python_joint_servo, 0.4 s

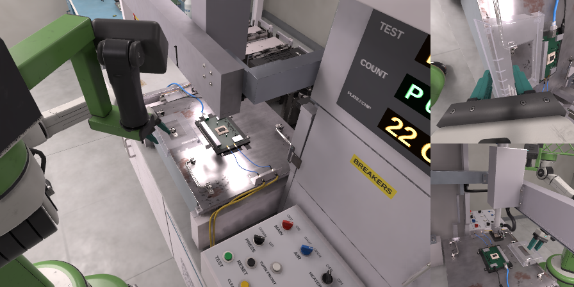R joints -152 67 94 81 -82 -56 120, 271 566 48, 36 35 -86, 62 61 50, 46. Torso joints 581. Camera 672 -125 813, -19 67 -72, 96 29 2
arm.servo_j([-2.652, 1.161, 1.639, 1.409, -1.427, -0.971, 2.088])
arm.gripper.move(0.046)
torso.move(0.581)

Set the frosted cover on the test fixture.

arm.servo_j([-2.655, 1.173, 1.628, 1.422, -1.434, -0.986, 2.079])
arm.gripper.move(0.037)
